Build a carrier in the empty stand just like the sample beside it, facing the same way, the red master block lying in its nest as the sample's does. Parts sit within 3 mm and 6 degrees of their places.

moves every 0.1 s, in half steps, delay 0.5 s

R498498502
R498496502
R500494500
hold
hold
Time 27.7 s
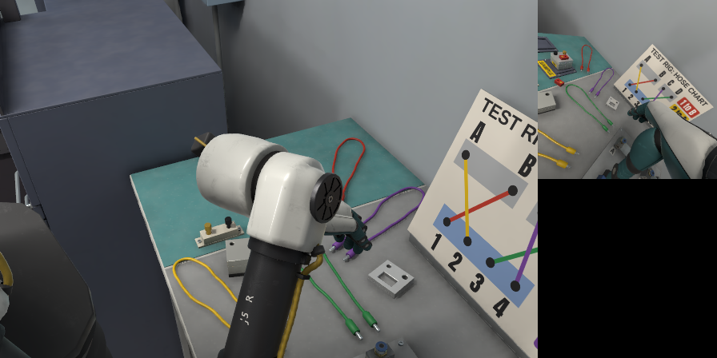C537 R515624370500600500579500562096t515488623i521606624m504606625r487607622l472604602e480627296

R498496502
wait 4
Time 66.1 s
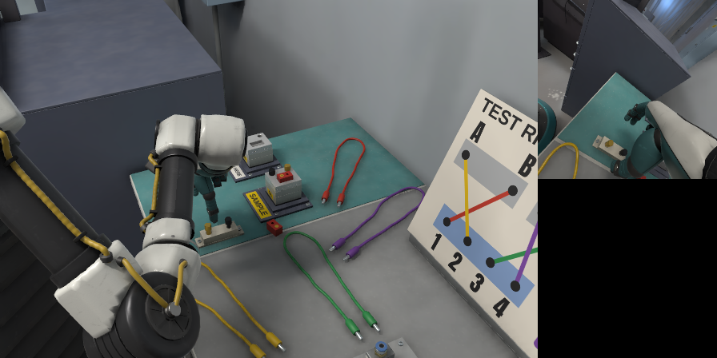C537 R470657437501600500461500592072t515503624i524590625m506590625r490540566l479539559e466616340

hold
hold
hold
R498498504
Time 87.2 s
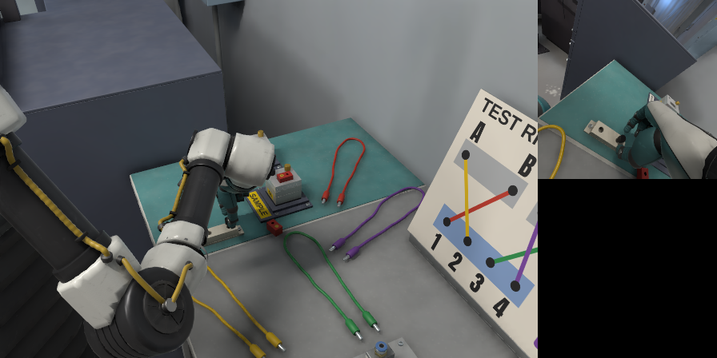C537 R480670442500600500461500592013t515527625i515566626m507544574r490540566l478539560e462622347

Rt499506500i500494500
hold
Rt500507500i501494500
Rt500506500i501494500
Rt500506500i501494500
Rt500504499i500496499
Rt501508497i501492497m500500498r500500499l501500499
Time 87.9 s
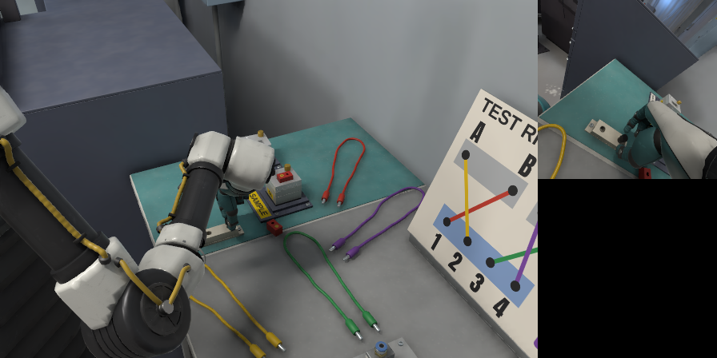C537 R480670442500600500461500592009t515530625i515563626m507544574r490540566l478539560e462622347

Rt502513495i502488495m500500497r500500497l501500497
Ri502488495m500500497
Rt501514495i502487495m500500497r500500497l501500497
Rm500500497r500500497l501500497
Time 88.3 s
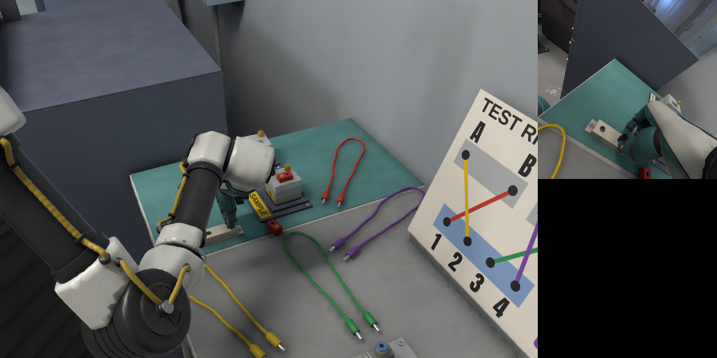C537 R480670442500600500461500592003t515534626i516559626m507544574r490540566l478539560e462622347

Ri502487496m500500497
Rm500500497r500500497l500500498
hold
R498488502t501512497i502487496m500500497r500501497l500501498
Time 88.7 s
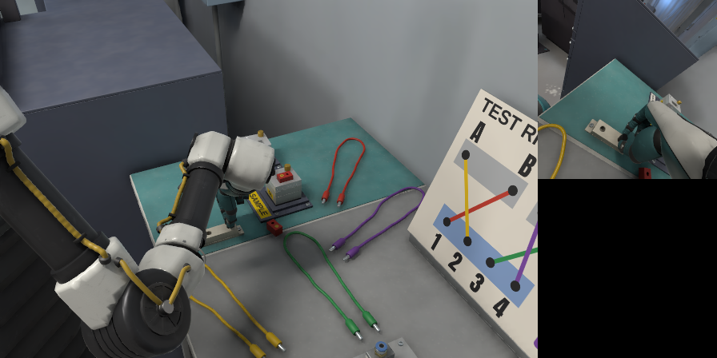C537 R480670442500600500461500592001t515535625i516558625m507544572r490540563l479539557e462622347

R498470502t501511497i502488496m500500497
R498450502i502489496m500500497
R498436502m500501497r499501499l500501499
R500428520i502490497r499501499
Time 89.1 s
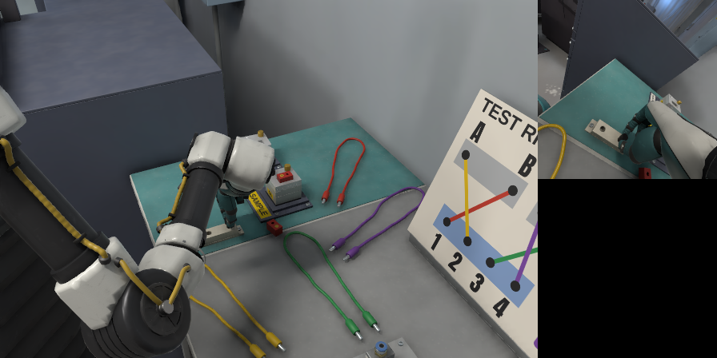C537 R480670442500600500461500592001t515536624i516559626m507544568r491540560l480539554e462622347

R504420548t502511497
R508424581r500501499l500501499
R508436607
R509454623
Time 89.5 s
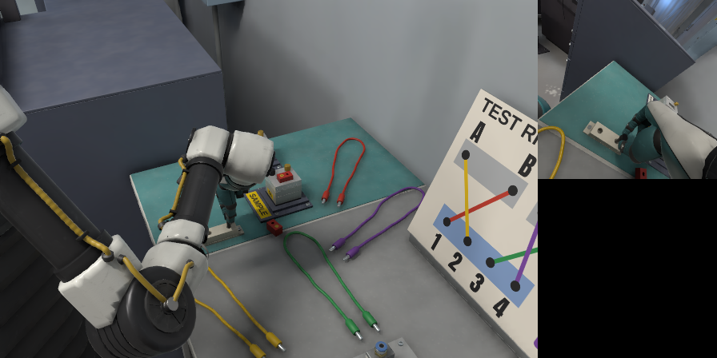C537 R480664442500600500461500592001t515535625i516558626m507544564r491541558l479540552e466619346

R510466629
R512478631
R510486629
R510494629
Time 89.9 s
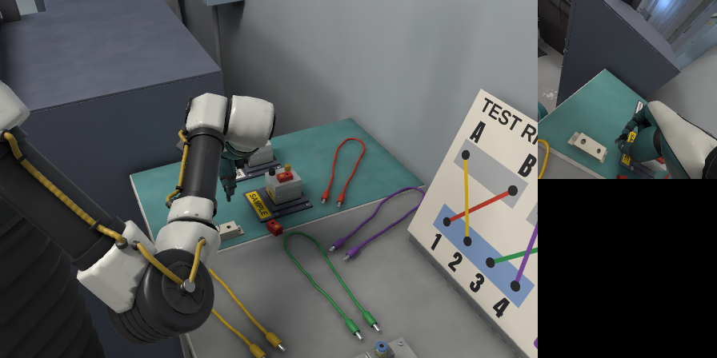C537 R481652449500600500461500592002t515535625i516559626m507545562r490542557l479541551e468620354

R510502629
R511514617
R508526599
R507536569t501510497r500501499
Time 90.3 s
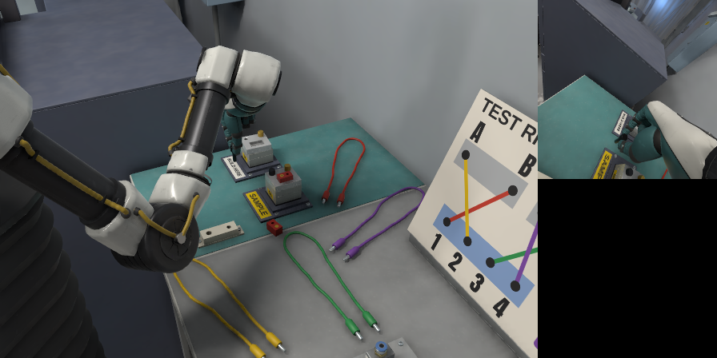C537 R484645476499600500461500592002t515535625i516559626m507545562r490542556l478542551e457624395

R503540534
R501532508
R500518496
hold
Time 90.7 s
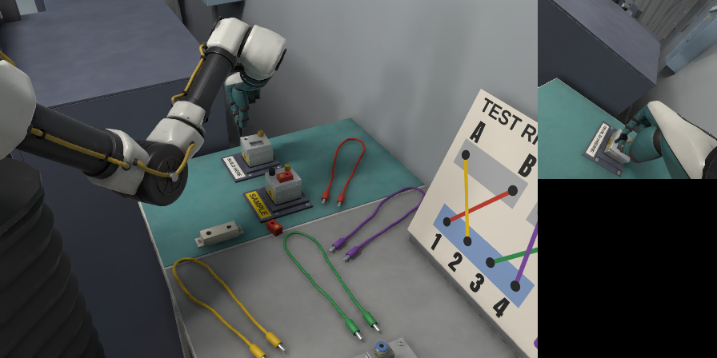C537 R486646497499600499461500592002t515535625i516559626m507545562r490542556l478542551e454616414

R500500498500500498500
hold
hold
hold
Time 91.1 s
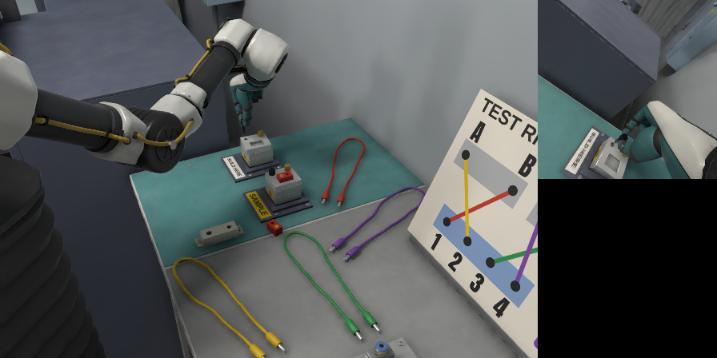C537 R487653507499600500461500592002t515535625i516559626m507545562r490543556l478542551e452610422

hold
hold
R496496496
R496494496
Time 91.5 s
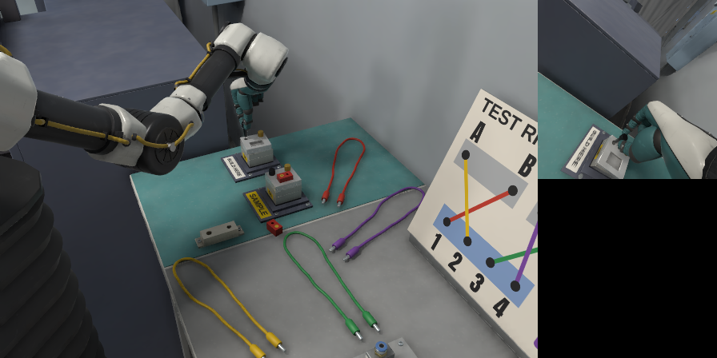C537 R487654506500600500461500592002t515535625i516559626m507545562r490543556l478542551e452610422

hold
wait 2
R498502498502500500500
R498506496506500502500
R498510496
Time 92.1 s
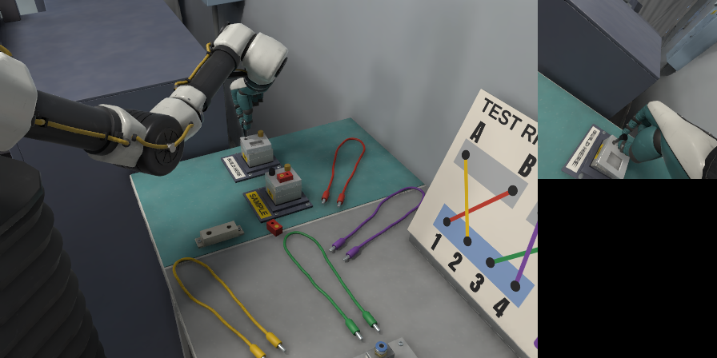C537 R487654506500600500461500592002t515535625i516559626m507545562r490543556l478542551e452611421

R498506498
hold
hold
Rt502510497
hold
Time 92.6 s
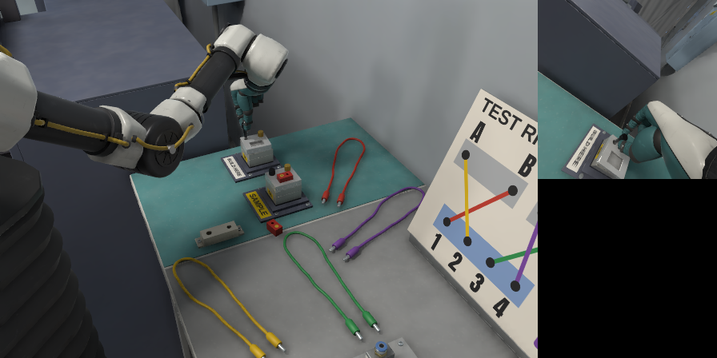C537 R487655506500600501461499592002t515535625i516559626m507545562r490543556l478542551e452611420

hold
R498500498498500500500
R498504496496500498500
R498508496496500498500
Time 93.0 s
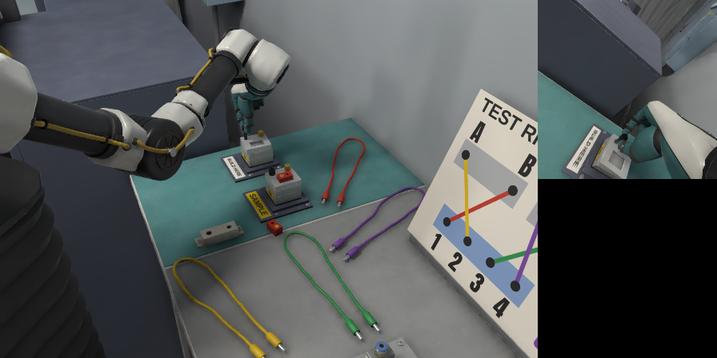C537 R487656506499600502461497592002t515535625i516559626m507545562r490543556l478542551e453612420

R498508498
R498508498
R498510498t499506498i500495498
R496512498t500507498i501494498m500500501r500500501
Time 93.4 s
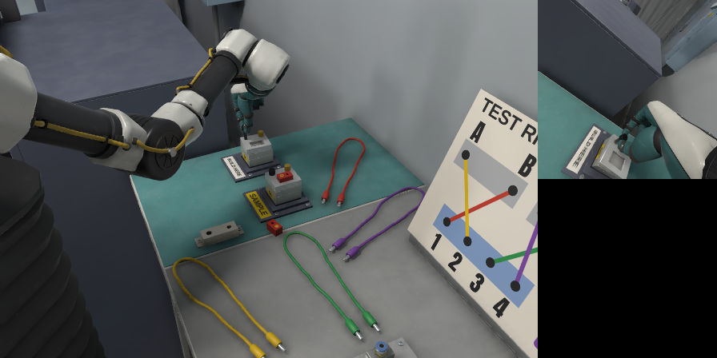C537 R487656506499600502461498592002t516535625i516559626m507545562r490543556l478542551e453612420

R498494500i501492498
R496488498i501492497
R496488498i501491497
Rt502509498i501490497m500500499
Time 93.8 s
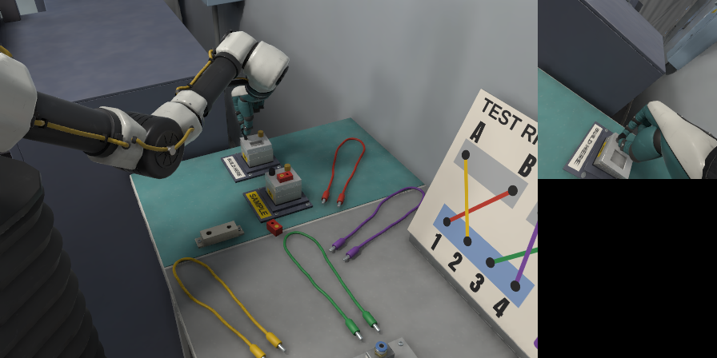C537 R488658505500600501461499592000t516538624i517555625m507545562r490543555l479542551e452611421

Rt502508498i501493498
Rr499500499
Rt502508498
Rt500502499i500498499m499499501r500500501l500500501
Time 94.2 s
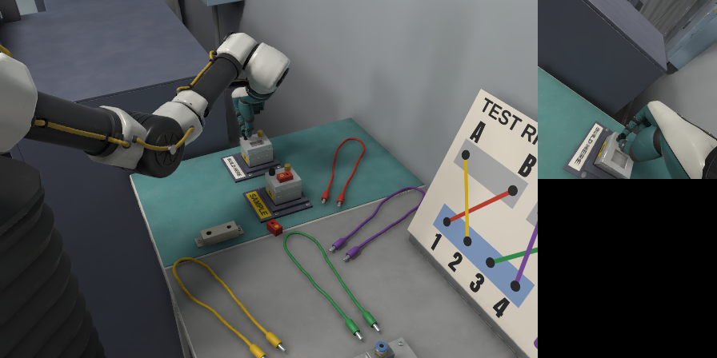C537 R488658505500600500461500592000t515538624i516555625m507545563r490543556l479542551e452611420

Rm499499503r500499502l500499502
R498498498498500498500m500499504r500499503l500499503
Ri500498500
R498498498m500500502r500499502
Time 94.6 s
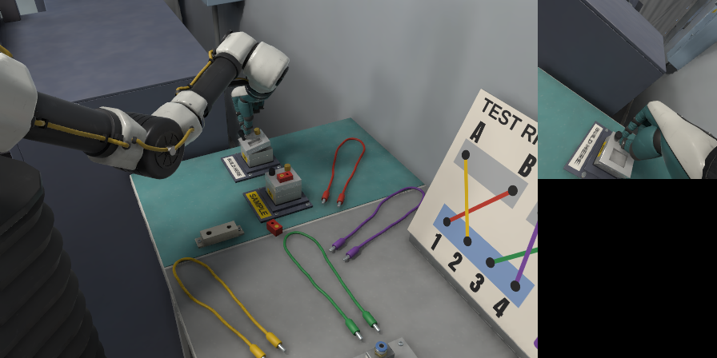C537 R488658505500600500461500592000t515541624i517553625m507545562r490543556l479542551e452611420

R498498498500500500500t500502501i500498501m500499508r500498507l501498506
R498500498i500497500
R496502498t500500501i500498500
R496504500t501505498i501492498m500501500
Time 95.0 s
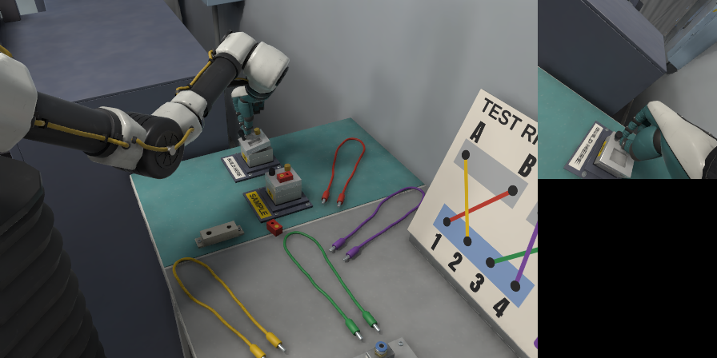C537 R488658505500600500461500592000t515541623i517553625m506544566r490542558l478541553e452611421

R494508500m500500497r500501498l500501498
R494510498r500500497
R496508498m500500497r500500497l501500497
R496504498m500500497r500500497l500501498
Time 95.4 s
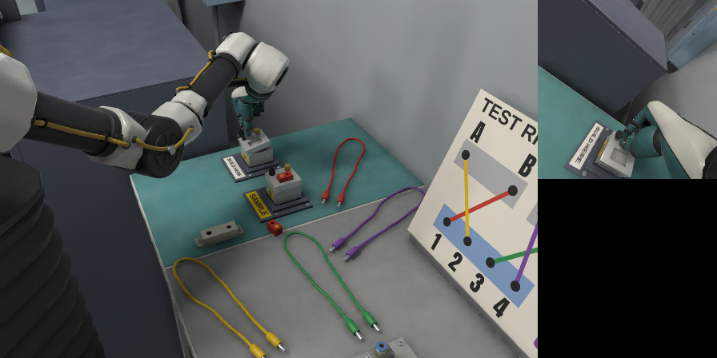C537 R488659505500600499461501592000t514541625i516553626m507543573r490540565l479539559e452611421

Rt501506499r500501498l500501498
Ri501493498m500500498r500501498
R498496500t501508498i501492497m500501498r500501498l500500498
Ri502491497m500501498r500501498l500501498
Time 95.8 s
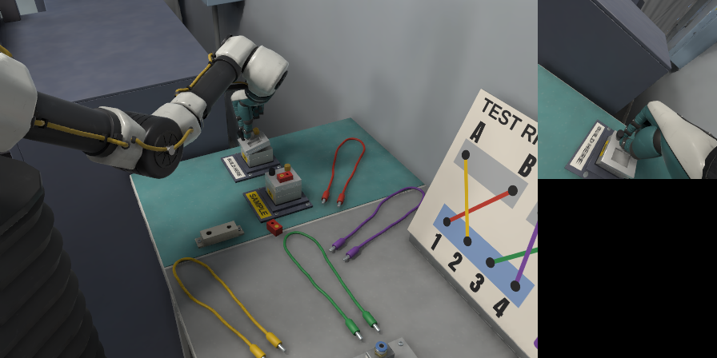C537 R487661505500600499461501592000t514541624i517552626m507543571r490540563l479539557e452611421

Rt502509497i502491497m500501498r500501498
Rt502511497i502490497m500500498r500501498l501501499
Rt501511497
Rm500500499l500500499
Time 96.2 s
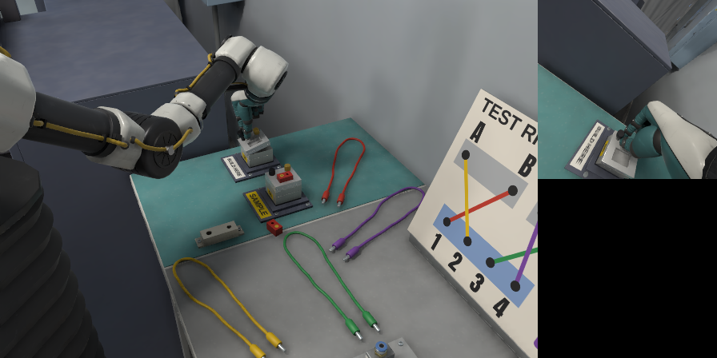C537 R487661505501600500461500592000t514541625i517552626m507543568r490541561l478540555e452611421

R496498498t501510497l500500499
Rt501505498i500495498m500500501r500499501l501499501
Rt500494500i498508501m500499505r500500502l500500503
Rt501486500i498513500m500500506r500498506l500499504
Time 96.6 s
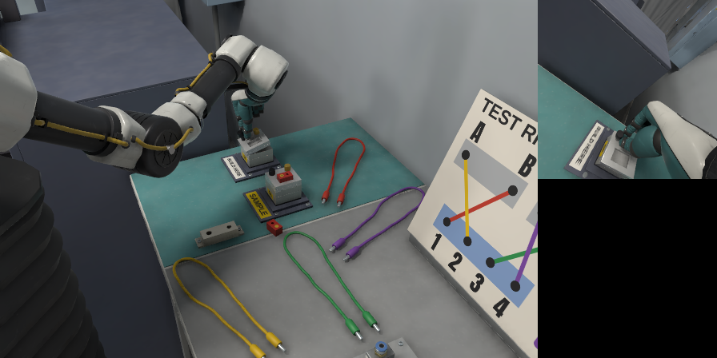C537 R488660505500600499461501592000t515541625i518551626m507544565r490542558l479541553e452611421

Rt501485500i498517501m500500506r500499504
Rt501487499i499510499m500500505
Rt500495499r500500502l500500502
Rt500499500i500500499r500499503
Rr500500502l500500502
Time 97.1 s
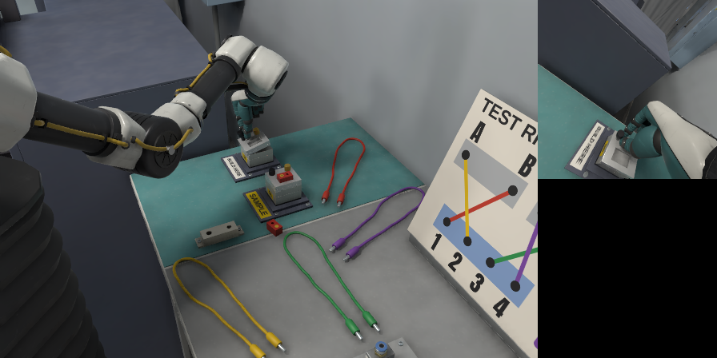C537 R487661505500600499461501592000t514540624i516555626m507544568r490542559l478541554e452611421

R498486498r500500502
R498476498r500500501
R498468498l501499501
R498468498
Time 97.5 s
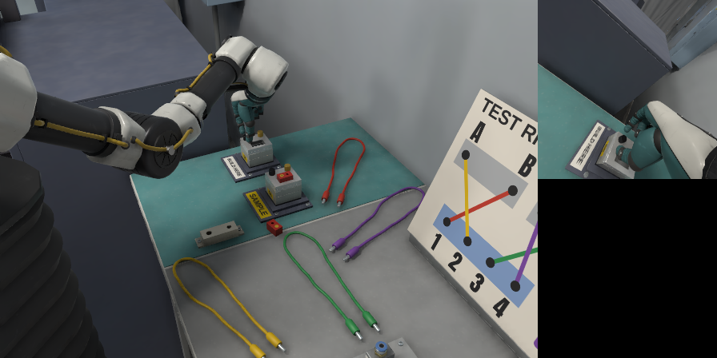C537 R487661505500600499461501592015t515526624i515567625m507544574r490540564l478540558e452611421

R498476500
hold
hold
hold
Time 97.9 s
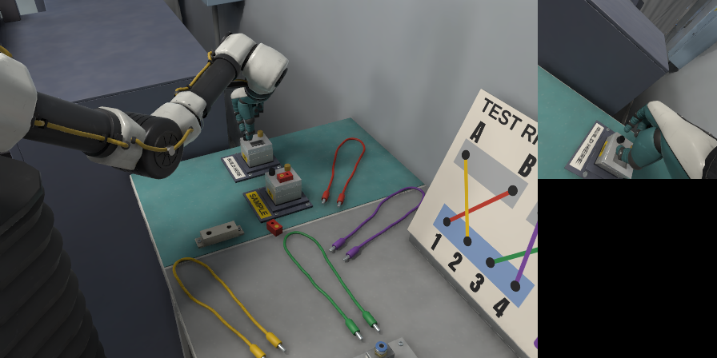C537 R487658505500600500461501592014t515526624i515567625m507544574r490540566l478540559e452612421

R496496498
R496496496t500496500i500505500
R502492476500498500500
R510488453502494500500t500496500
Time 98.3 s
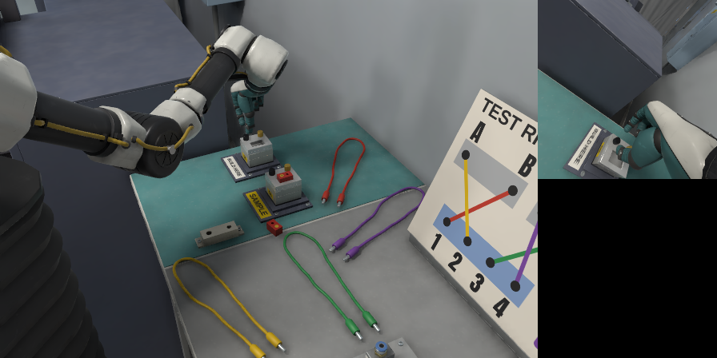C537 R488655505500600499461501592014t515526624i515567625m507544574r490540566l479539559e452611421

R520488417502490500500
R527492390502486502500
R530498372500484502500
R532502366500484502500
R530508368498484500500
